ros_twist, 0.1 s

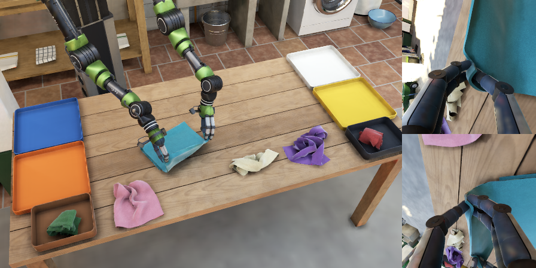R 732 -111 122, 38 5 -93, -92 9 -37, 0, tips 0 -7 147, 12 5 147, -12 5 148. L 747 111 124, 64 -44 -63, -70 0 -71, 0, tips 0 8 147, 12 -4 148, -12 -6 148. Base. Camera 1622 -606 1393, -53 41 -74, 62 79 0

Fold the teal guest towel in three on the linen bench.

right_twist: {linear: {x: -0.037, y: 0.008, z: -0.002}, angular: {x: 0.00, y: 0.00, z: 0.00}}
right_gripper: {position: 0.000}
right_thumb: {thumb_x: 0.000, thumb_y: 0.000, thumb_z: 0.000}
right_index: {index_x: 0.000, index_y: 0.000, index_z: 0.000}
right_middle: {middle_x: 0.000, middle_y: 0.000, middle_z: 0.000}
left_twist: {linear: {x: -0.053, y: 0.003, z: -0.007}, angular: {x: 0.00, y: 0.00, z: 0.00}}
left_gripper: {position: 0.000}
left_thumb: {thumb_x: 0.000, thumb_y: 0.000, thumb_z: 0.000}
left_index: {index_x: 0.000, index_y: 0.000, index_z: 0.000}
left_middle: {middle_x: 0.000, middle_y: 0.000, middle_z: 0.000}
cmd_vel: {linear: {x: 0.000, y: 0.000}, angular: {z: 0.00}}
